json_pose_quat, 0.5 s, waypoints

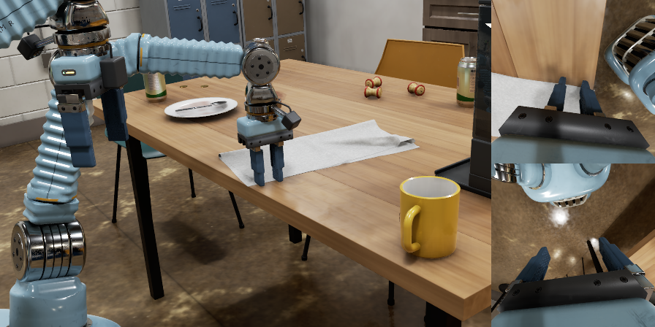R 312 13 207, 0 0 -100, 0 100 0, 94. L 461 373 14, 0 0 -100, -82 -57 0, 29. Camera 680 -667 439, -23 91 -35, 97 21 -8
{"right": {"position": [0.312, 0.013, 0.207], "rotation": [0.001, 0.000, -1.000, 0.001], "gripper": 0.094}, "left": {"position": [0.461, 0.373, 0.014], "rotation": [0.003, -0.887, 0.462, 0.000], "gripper": 0.029}}

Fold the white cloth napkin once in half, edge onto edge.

{"right": {"position": [0.313, 0.013, 0.207]}, "left": {"position": [0.458, 0.372, 0.019], "rotation": [0.001, -0.887, 0.462, 0.000]}}
